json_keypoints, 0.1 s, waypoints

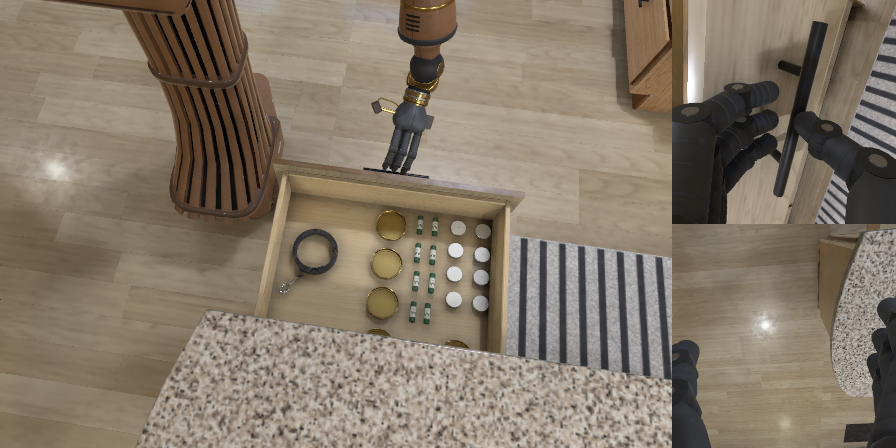R 673 7 679, 0 0 -100, 0 100 0, 126, tips 0 -75 145, 23 74 147, 0 74 147, -23 74 147. L 197 583 73, 79 -16 -59, -61 -12 -78, 11, tips 0 17 145, 23 -13 146, 0 -12 146, -23 -11 146. Camera 753 524 1134, -34 -5 -94, -15 99 0
{"right": {"points": [673.0, 6.9, 799.1, 673.1, -66.1, 679.1, 673.1, 80.0, 679.1], "thumb": [0.0, -75.3, 145.1], "index": [23.0, 73.6, 146.7], "middle": [0.0, 73.6, 146.7], "ring": [-23.0, 73.6, 146.7]}, "left": {"points": [101.7, 602.1, 144.4, 187.0, 581.2, 61.2, 206.0, 585.0, 85.6], "thumb": [0.0, 17.0, 144.5], "index": [23.0, -12.9, 146.1], "middle": [0.0, -11.8, 146.1], "ring": [-23.0, -11.3, 146.1]}}

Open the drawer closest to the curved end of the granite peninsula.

{"right": {"points": [674.1, 7.3, 798.5, 674.0, -65.7, 678.5, 674.0, 80.4, 678.5]}, "left": {"points": [99.3, 600.3, 156.0, 183.7, 567.3, 73.3, 212.4, 579.1, 113.5], "thumb": [0.0, 25.9, 144.0], "index": [23.0, -23.3, 146.1], "middle": [0.0, -23.6, 146.1], "ring": [-23.0, -23.2, 146.1]}}
